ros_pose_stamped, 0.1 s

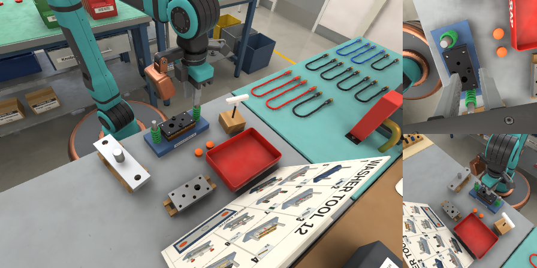R 496 176 171, 0 1 -100, 100 9 0, 26. Camera 892 -63 575, -51 37 -77, 52 85 6
pose: {position: {x: 0.4958, y: 0.1761, z: 0.1710}, orientation: {x: -0.675, y: -0.738, z: -0.003, w: 0.001}}
gripper: {position: 0.0263}

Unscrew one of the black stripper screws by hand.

pose: {position: {x: 0.4892, y: 0.1437, z: 0.1471}, orientation: {x: -0.659, y: -0.753, z: -0.003, w: 0.001}}
